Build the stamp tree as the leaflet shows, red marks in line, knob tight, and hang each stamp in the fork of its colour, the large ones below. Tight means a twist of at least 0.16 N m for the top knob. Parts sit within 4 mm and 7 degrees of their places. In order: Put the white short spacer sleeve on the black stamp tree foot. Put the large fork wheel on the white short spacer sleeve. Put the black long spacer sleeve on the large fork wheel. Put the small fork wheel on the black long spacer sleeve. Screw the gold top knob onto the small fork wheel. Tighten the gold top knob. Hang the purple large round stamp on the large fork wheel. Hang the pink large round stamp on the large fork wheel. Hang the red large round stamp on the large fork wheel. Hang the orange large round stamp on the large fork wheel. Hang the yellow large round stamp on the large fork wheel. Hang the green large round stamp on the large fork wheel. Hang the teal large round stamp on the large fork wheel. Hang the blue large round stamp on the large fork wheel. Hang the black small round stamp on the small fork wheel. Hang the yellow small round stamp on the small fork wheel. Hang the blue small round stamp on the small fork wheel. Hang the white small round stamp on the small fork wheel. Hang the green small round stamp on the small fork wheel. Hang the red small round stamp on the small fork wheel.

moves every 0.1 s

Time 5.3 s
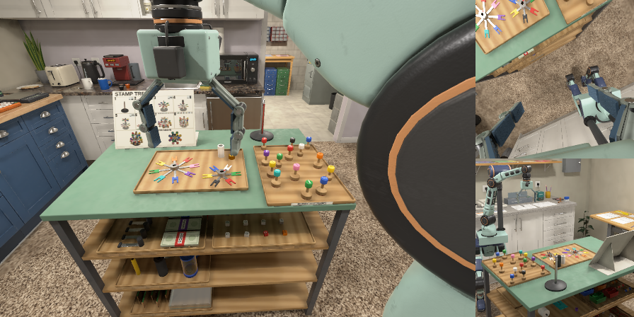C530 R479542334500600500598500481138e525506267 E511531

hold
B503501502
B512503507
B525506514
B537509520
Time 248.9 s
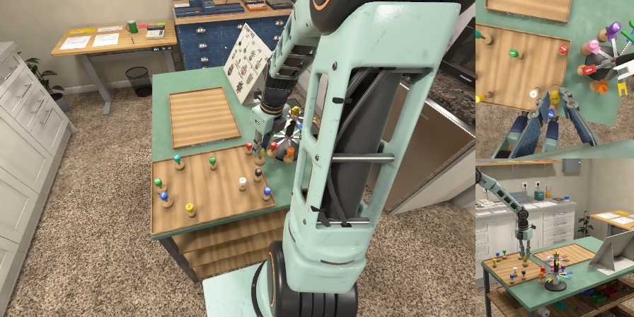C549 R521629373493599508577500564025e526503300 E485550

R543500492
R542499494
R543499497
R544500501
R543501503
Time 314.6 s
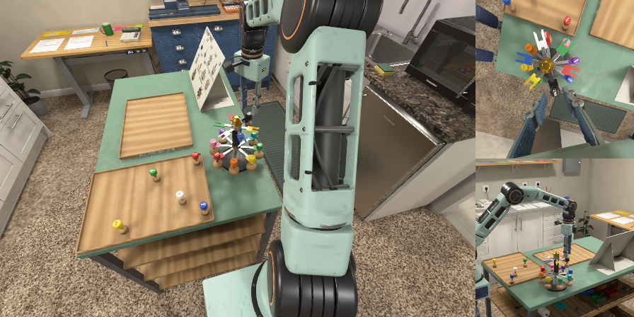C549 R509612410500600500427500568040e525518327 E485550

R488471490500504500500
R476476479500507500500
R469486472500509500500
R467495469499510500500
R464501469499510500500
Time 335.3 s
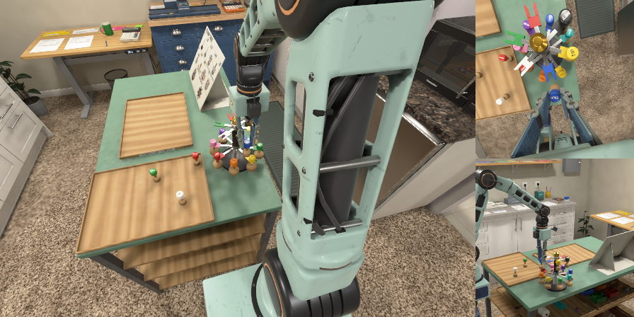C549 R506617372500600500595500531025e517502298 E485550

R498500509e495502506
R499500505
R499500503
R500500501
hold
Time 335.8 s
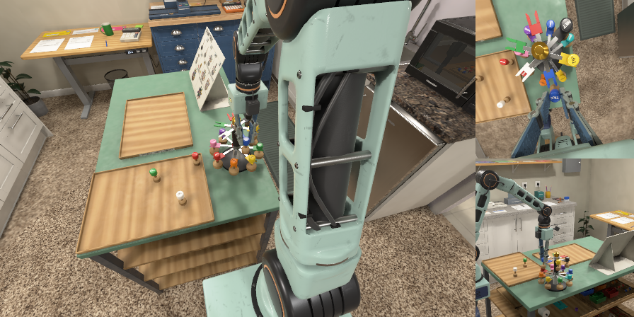C549 R505617375500600500595500531025e516503300 E485550

hold
R499501501
R498501503
R498501504
R497501504
R497501504
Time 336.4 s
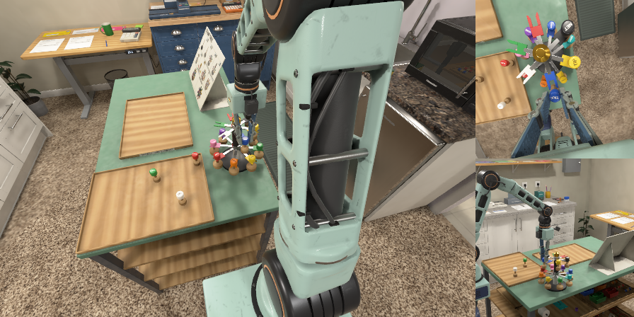C549 R504618376500600500595500531025e515503301 E485550

R498500504
R498500505
R498500505
R498500506
R499500506
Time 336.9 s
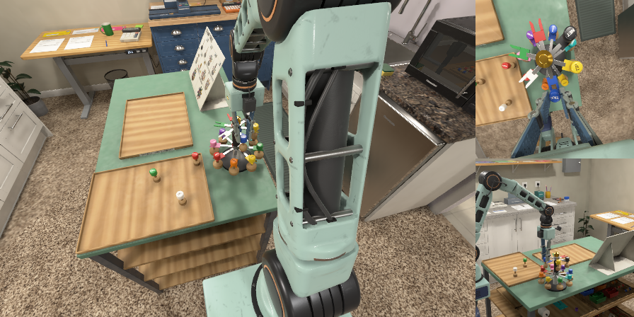C549 R503618379500600500595500531025e514504303 E485550

R499500505
R499500505
R498501504
R498503503
R499503502
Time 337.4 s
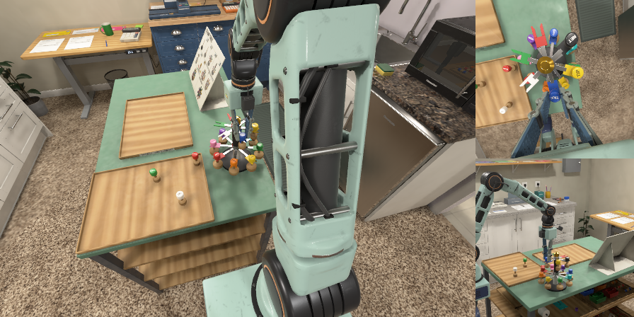C549 R502618381500600500595500531025e514505305 E485550

hold
hold
R500500500
hold
R500500500500500500515
hold
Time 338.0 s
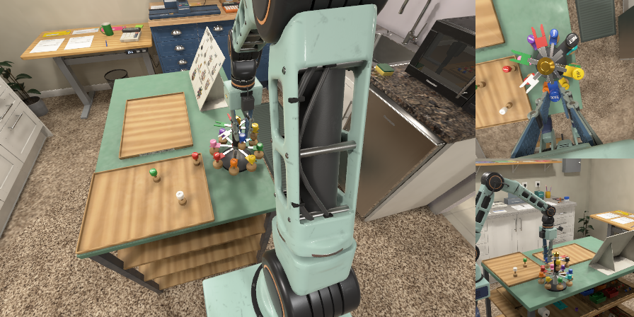C549 R502619381500600500595500531030e514506306 E485550

hold
hold
hold
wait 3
R501494497
R501488492
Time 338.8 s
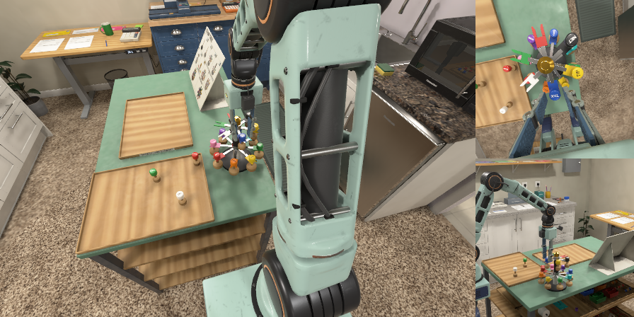C549 R503617380500600500595500531040e514505305 E485550

R500483484500502500500
R496482479500505500500
R489489477500510500500
R481498476500515500500
R477506477499517500500
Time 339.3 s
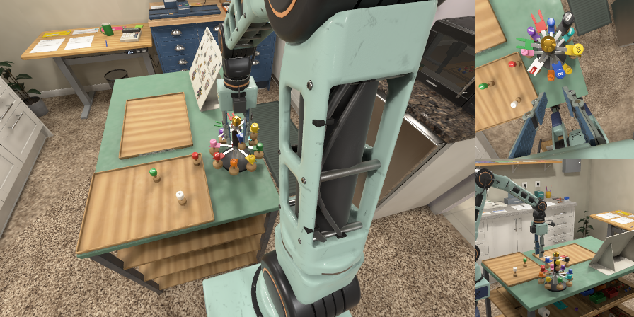C549 R497612369500600501599500514040e515501294 E485550

R475509478499517500500
R474511479500517500500
R473511480500517500500
R470512482500517501500
R467514485500517501500
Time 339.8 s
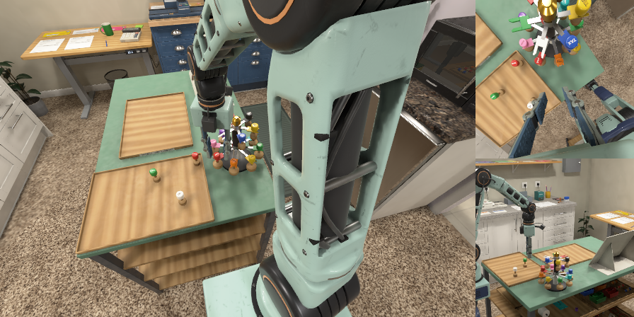C549 R481618358500600501598500481040e512500290 E485550

R467514486499517500500
R466514485499517500500
R466514484500517501500
R465516484500517501500
R465516485500517501500
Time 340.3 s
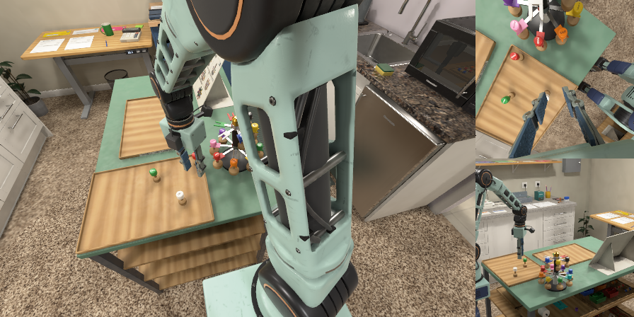C549 R463626350501600500587500451040e504503293 E485550

R466516486500517500500
R470517487500515500500
R474518490500512501500
R483521493500508501500
R491522496500505501500
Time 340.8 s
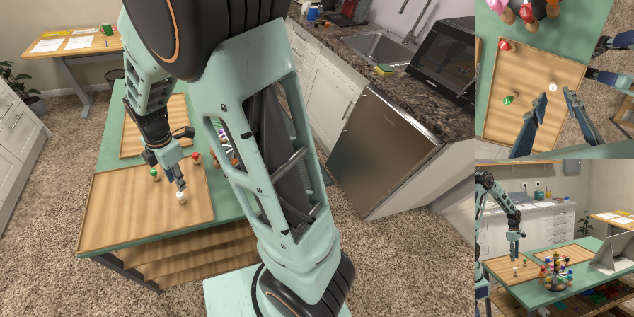C549 R450637344501600500574499433040e493507296 E485550

R496519499
R498515501
R500511501
R501508500
R500505500
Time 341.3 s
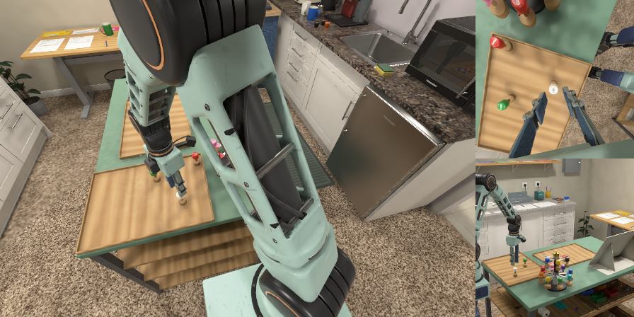C549 R449644344500600500573500432040e489510300 E485550

hold
R499501501
hold
R500500500
hold
hold
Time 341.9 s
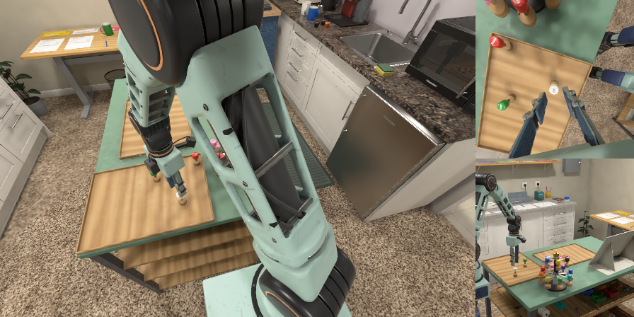C549 R449644345500600500573500432040e489510300 E485550

R500503500
R499507501
R499512502
R500514502501500500500
R500516501
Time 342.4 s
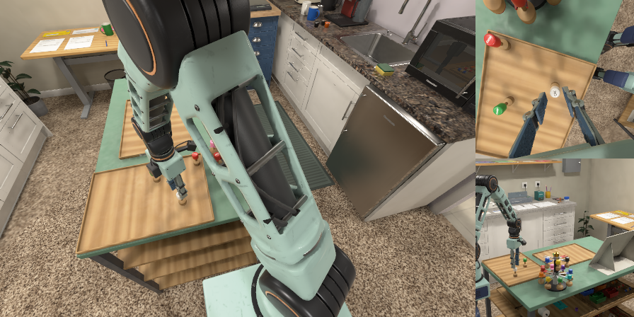C549 R449649345500600501573500432040e486512302 E485550

R500515500
R500512500
R500507500
R499503500
hold
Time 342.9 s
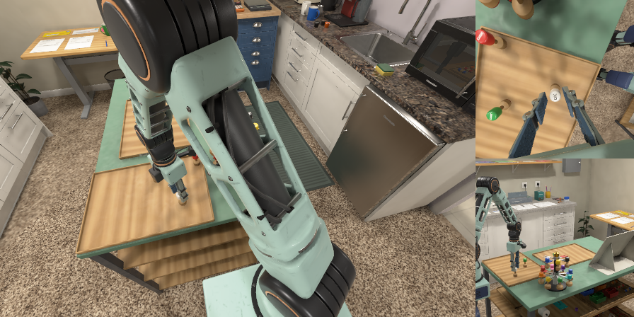C549 R448654345500600501573501432040e484515304 E485550

hold
R501500500500500500481
hold
hold
hold
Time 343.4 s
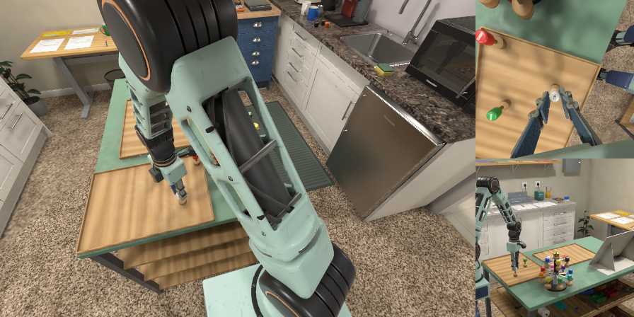C549 R448654345500600501573501432024e484515304 E485550

hold
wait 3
R499494500
R499486499
R499478499
R499473500
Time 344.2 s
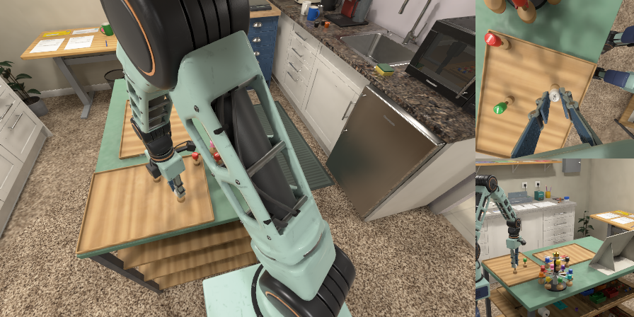C549 R448647345500600501573501432024e486512302 E485550

R500467501
R502464503
R510467511
R518474520
R523480525
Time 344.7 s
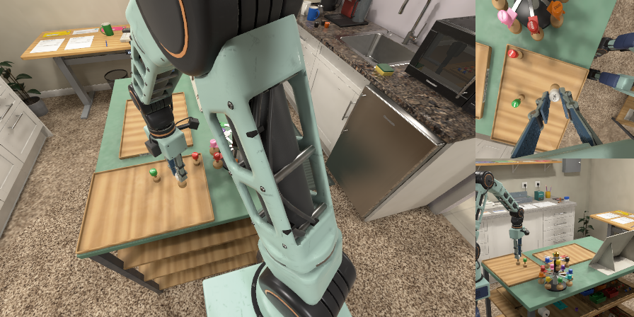C549 R453630351500600501573501432024e495506296 E485550

R526482528
R527483528
R529482528
R527482527
R525483526
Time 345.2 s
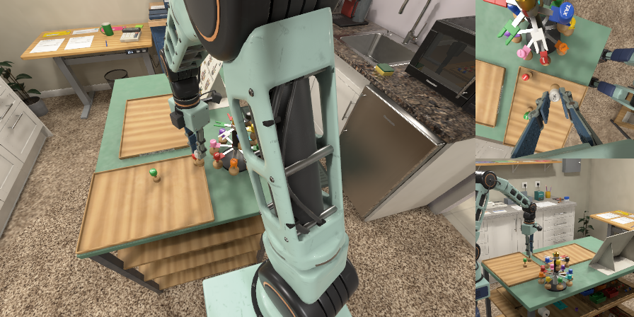C549 R468620366500600501573501432024e502505299 E485550

R522486524
R519490522
R517496520
R514500517
R511501514
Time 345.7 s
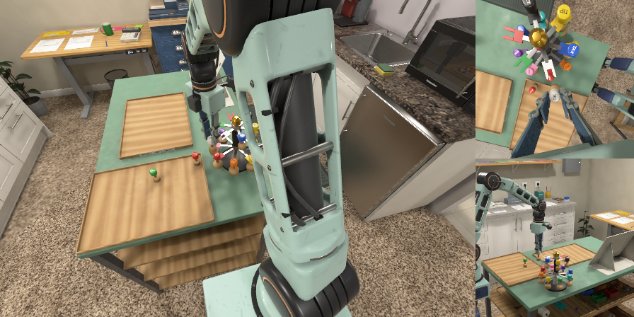C549 R477617376500600500573500432024e504506303 E485550

R509500510
R507500507
R505500505
R504500503
R504500501
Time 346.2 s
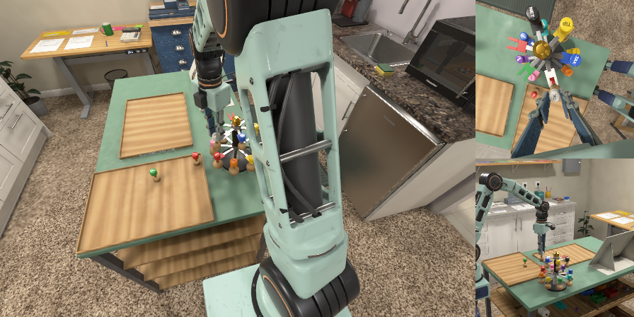C549 R480617380500600501573500432024e504507305 E485550

hold
hold
hold
R500500501
R502500503
R503500504
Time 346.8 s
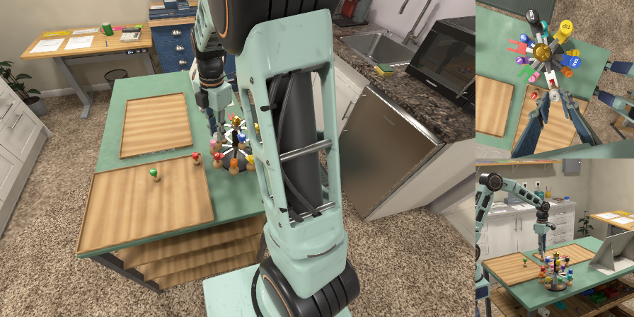C549 R482617381500600501573500432024e504507306 E485550

R504500503
R503500503
R503500504
R503500504
R504500503
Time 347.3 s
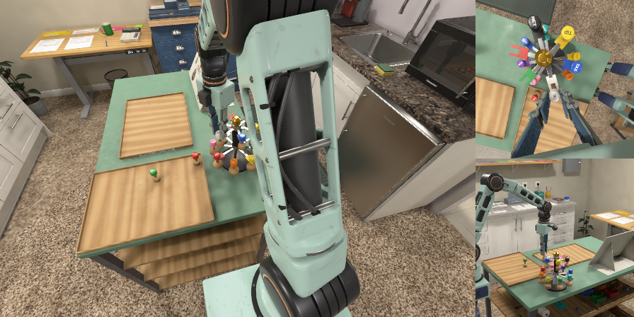C549 R483617382500600501573500432024e505508307 E485550

R504500503
R503500504
R503501504
R503501504
R503502503
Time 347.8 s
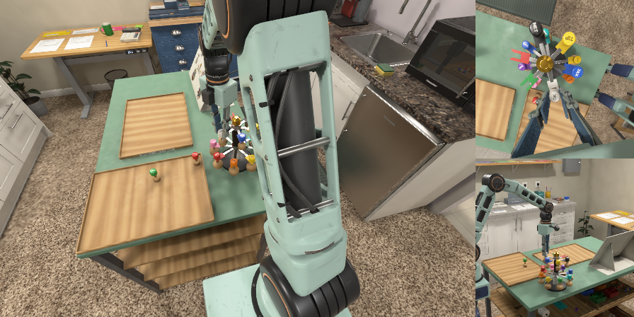C549 R485617385500600501573500432024e505508308 E485550

R502503502
R501503501
hold
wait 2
R501500500
R502501501
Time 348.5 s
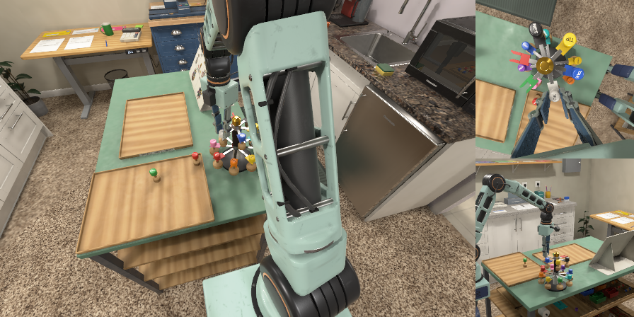C549 R486618385500600501573500432024e505509309 E485550

hold
R501500501
hold
hold
hold
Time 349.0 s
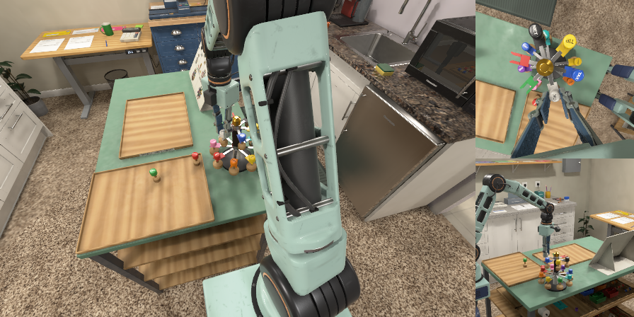C549 R486619385500600501573501432024e505509309 E485550

R500500500499500500515
hold
R500500500500500500500
hold
R500500500
